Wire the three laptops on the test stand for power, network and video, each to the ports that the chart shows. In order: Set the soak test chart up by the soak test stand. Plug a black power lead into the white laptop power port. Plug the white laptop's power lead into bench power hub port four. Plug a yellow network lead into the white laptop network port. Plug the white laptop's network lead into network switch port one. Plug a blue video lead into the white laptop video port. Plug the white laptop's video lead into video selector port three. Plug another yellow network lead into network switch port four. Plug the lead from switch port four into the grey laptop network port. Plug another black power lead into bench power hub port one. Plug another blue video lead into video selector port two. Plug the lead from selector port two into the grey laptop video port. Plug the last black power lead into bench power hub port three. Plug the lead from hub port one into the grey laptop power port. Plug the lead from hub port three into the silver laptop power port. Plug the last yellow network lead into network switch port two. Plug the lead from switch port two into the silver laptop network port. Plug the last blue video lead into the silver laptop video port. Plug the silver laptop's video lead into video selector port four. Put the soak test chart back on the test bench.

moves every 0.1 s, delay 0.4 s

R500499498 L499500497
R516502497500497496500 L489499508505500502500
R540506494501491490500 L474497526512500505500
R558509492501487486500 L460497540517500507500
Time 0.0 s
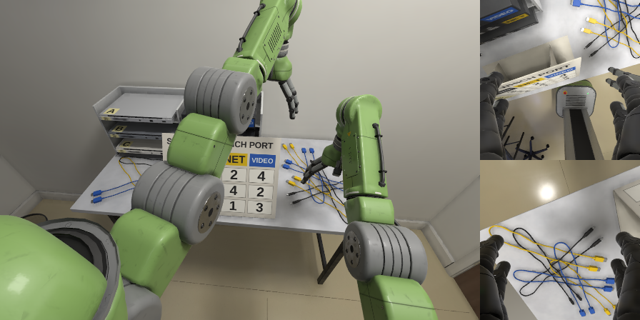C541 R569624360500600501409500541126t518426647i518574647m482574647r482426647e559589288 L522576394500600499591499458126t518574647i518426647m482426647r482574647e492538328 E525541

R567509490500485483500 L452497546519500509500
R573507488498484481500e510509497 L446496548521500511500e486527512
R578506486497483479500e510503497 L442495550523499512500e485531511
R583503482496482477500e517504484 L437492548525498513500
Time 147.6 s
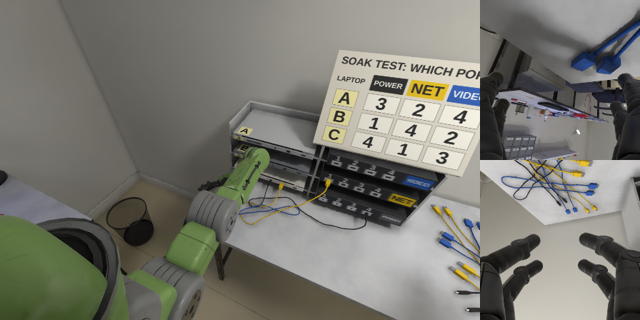C541 R665601279553566554428501569045t518470646i518531646m482531646r482469647e592623232 L470663370433570476545513412126t521575646i518426646m482426647r482574646e483602316 E525541

L520500478497509491500
L515500482497507493500
L510500487497505495500
L505500493498503497500
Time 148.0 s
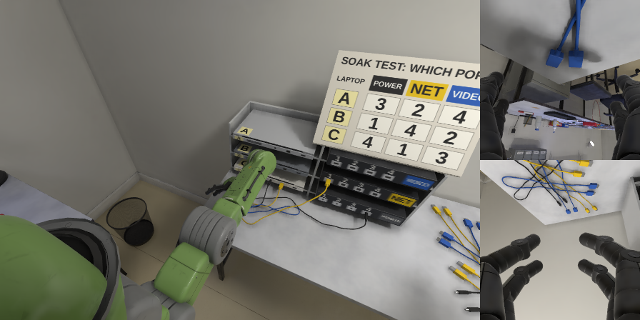C541 R665601279553566554428501569045t518470646i518531646m482531646r482469647e592623232 L478661363439578484533507406126t519574646i518426646m482426647r482574646e482603305 E525541

hold
hold
L498500500
L497500500500499500500
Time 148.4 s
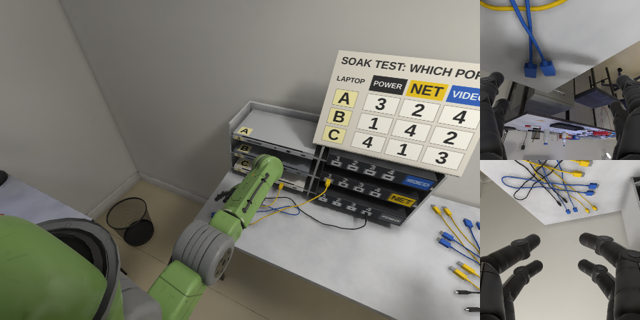C541 R665601279553566554428501569045t518470646i518531646m482531646r482469647e592623232 L484661356445583488523501403126t519574646i518426646m482426647r482574646e481603296 E525541

L494500505501498502500
Re499500501 L489500511501496503500e502506511
L484500518502494505500
L479500524503493507500
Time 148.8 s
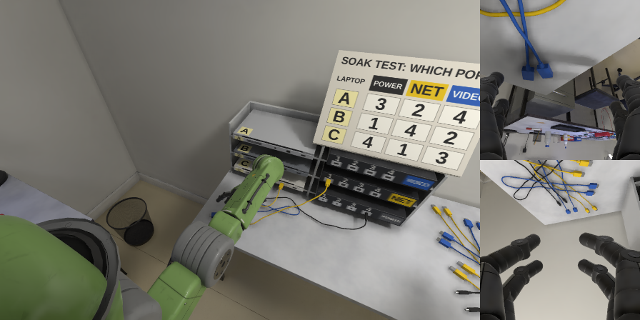C541 R665601279553566554428501569045t518470646i518531646m482531646r482469647e592623232 L485661355446584488521499402126t519574646i518426646m482426647r482574646e481603296 E525541

L477500527503492508500
L477501527503491508500
L477500527502491509500
L478500526502492508500
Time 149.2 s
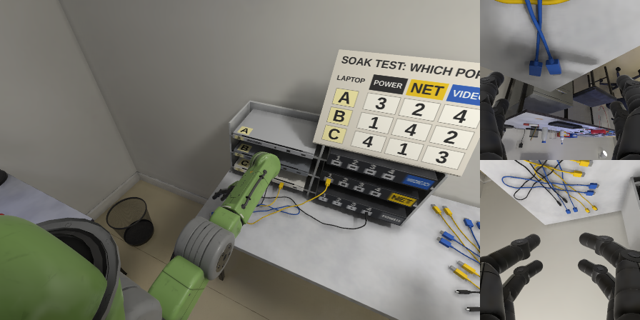C541 R665600279553566554428501569045t518470646i518531646m482531646r482469647e592622232 L482660358444582486526501403126t519574646i518426646m482426647r482574646e481604301 E525541

L483503521502494506500
L488507514502497504500
L493510507502499502500
L498512501
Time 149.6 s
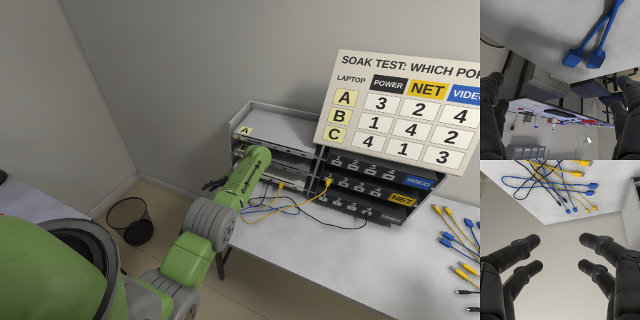C541 R665600279553566554428501569045t518470646i518531646m482531646r482469647e592622232 L472660371436574479539508408126t519574646i518426646m482426647r482574646e483602314 E525541

L500511499
L500508499
L499507498
L499506497
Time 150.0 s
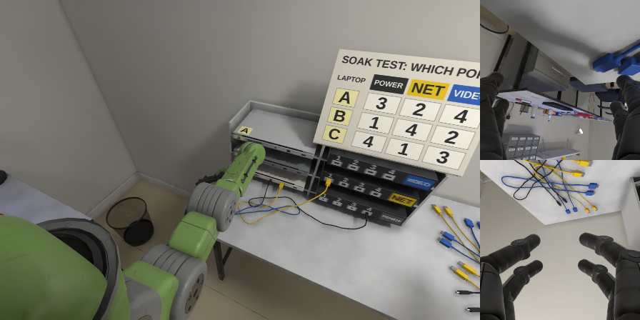C541 R665600278553566554428501569045t518470646i518531646m482531646r482469647e592622232 L466663377432570476544513411126t519574646i518426646m482426647r482574646e483601322 E525541

L501506493t503500501
L503506488
L504506484t504502500
L504506483
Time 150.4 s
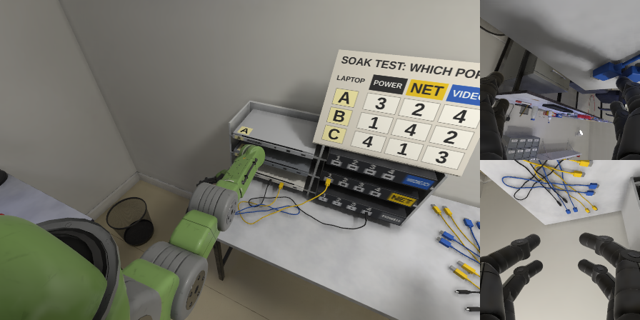C541 R665600279553566554428501569045t518470646i518531646m482531646r482469647e592622232 L467665378433570476544512411126t516574646i518426646m482426647r482574646e483602324 E525541

L504506484t505504499
L504506485t505503499
L502501490t505503499
L500495496t502500500
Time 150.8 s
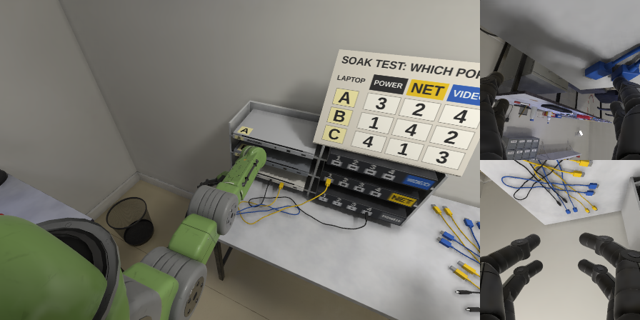C541 R665600279553566554428501569045t518470646i518531646m482531646r482469647e592622232 L468665375433570476544511411126t515571648i518426646m482426647r482574646e483603321 E525541

L501487498t498499500
L502485496500501499500
L507488490499503496500
L512493482499504493500
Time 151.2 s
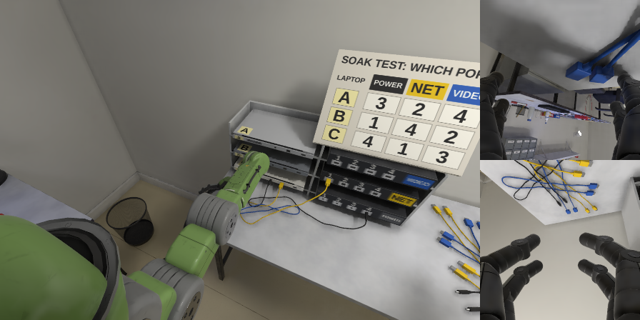C541 R665600279553566554428501569045t518470646i518531646m482531646r482469647e592622232 L470667370433570476544512411126t520575647i518426646m482426647r482574646e483604316 E525541

L517496478499505491500
L518497477498505491500
L519498477497505491500
L519499477497505491500
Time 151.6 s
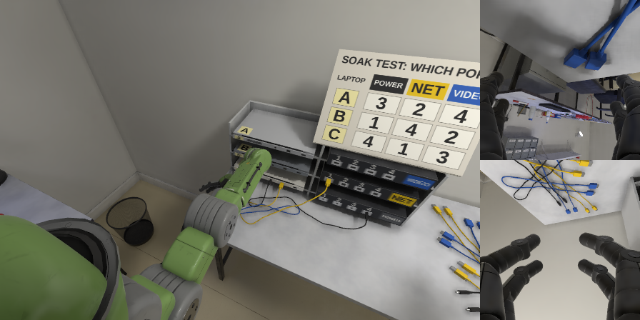C541 R665600278553566554428501569045t518470646i518531646m482531646r482469647e592622232 L472662368434572478542511410126t519574647i518426646m482426647r482574646e483601312 E525541

L515499482497504492500
L510499487498503495500
L504500493499501497500
L501500497499500499500
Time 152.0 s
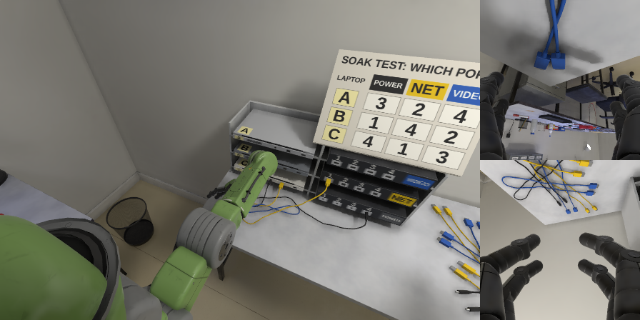C541 R665600279553566554428501569045t518470646i518531646m482531646r482469647e592622232 L480660359442580482536505407126t519574647i518426646m482426647r482574646e482601302 E525541

hold
L499500500
L498500501
Re499500501 L498498508501502500500e501507504
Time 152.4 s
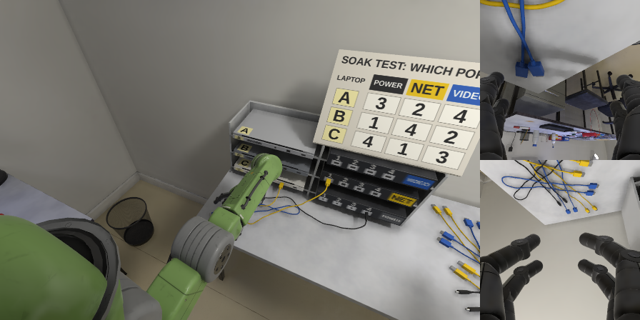C541 R665600279553566554428501569045t518470646i518531646m482531646r482469647e592622232 L485660353447583483531500405126t519574647i518426646m482426647r482574646e481601297 E525541

L497495517502504501500
L496492532504506502500
L496490545506509503500
L497489550507511503500
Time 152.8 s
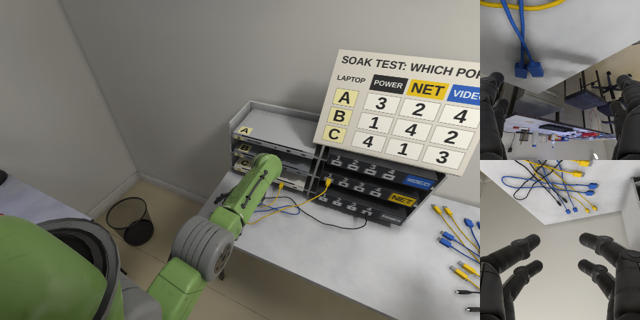C541 R665600279553566554428501569045t518470646i518531646m482531646r482469647e592622232 L485661353448583482531499405126t519574647i518426646m482426647r482574646e481600298 E525541

L497488548507511502500
L497490537506509502500
L497493524505506501500
L498497511
